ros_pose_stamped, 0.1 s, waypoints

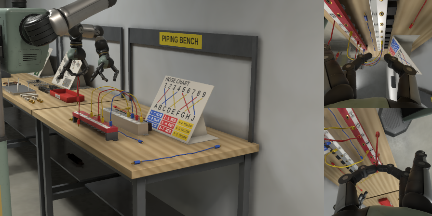R 350 99 284, 0 1 -100, -94 35 0, 0, tips 0 -11 129, 23 89 140, 0 5 131, -23 78 145. L 593 226 237, -8 -64 -76, 99 -12 0, 28, tips 0 23 145, 23 -102 129, 0 -22 147, -23 -102 129. Base. Camera -489 -2064 608, 52 83 -21, 85 -53 0
right_pose: {position: {x: 0.3499, y: 0.0995, z: 0.2840}, orientation: {x: -0.570, y: 0.821, z: 0.004, w: 0.002}}
right_gripper: {position: 0.0000}
right_thumb: {thumb_x: 0.0000, thumb_y: -0.0111, thumb_z: 0.1293}
right_index: {index_x: 0.0230, index_y: 0.0887, index_z: 0.1402}
right_middle: {middle_x: 0.0000, middle_y: 0.0046, middle_z: 0.1312}
right_ring: {ring_x: -0.0230, ring_y: 0.0778, ring_z: 0.1450}
left_pose: {position: {x: 0.5928, y: 0.2264, z: 0.2372}, orientation: {x: 0.704, y: 0.622, z: -0.258, w: 0.227}}
left_gripper: {position: 0.0276}
left_thumb: {thumb_x: 0.0000, thumb_y: 0.0234, thumb_z: 0.1449}
left_index: {index_x: 0.0230, index_y: -0.1023, index_z: 0.1294}
left_middle: {middle_x: 0.0000, middle_y: -0.0218, middle_z: 0.1467}
left_ring: {ring_x: -0.0230, ring_y: -0.1024, ring_z: 0.1293}
base: {forward: 0.0000, left: 0.0000, turn_left: 0.000}

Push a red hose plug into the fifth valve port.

right_pose: {position: {x: 0.3502, y: 0.1003, z: 0.2844}, orientation: {x: -0.573, y: 0.819, z: 0.003, w: 0.000}}
right_thumb: {thumb_x: 0.0000, thumb_y: -0.0071, thumb_z: 0.1271}
right_index: {index_x: 0.0230, index_y: 0.0894, index_z: 0.1399}
right_middle: {middle_x: 0.0000, middle_y: -0.0020, middle_z: 0.1272}
right_ring: {ring_x: -0.0230, ring_y: 0.0779, ring_z: 0.1449}
left_pose: {position: {x: 0.5925, y: 0.2260, z: 0.2375}, orientation: {x: 0.704, y: 0.622, z: -0.258, w: 0.227}}
left_gripper: {position: 0.0272}
left_thumb: {thumb_x: 0.0000, thumb_y: 0.0236, thumb_z: 0.1449}
left_index: {index_x: 0.0230, index_y: -0.1023, index_z: 0.1293}
left_middle: {middle_x: 0.0000, middle_y: -0.0219, middle_z: 0.1467}
left_ring: {ring_x: -0.0230, ring_y: -0.1019, ring_z: 0.1301}
base: {forward: -0.0001, left: -0.0004, turn_left: 0.000}
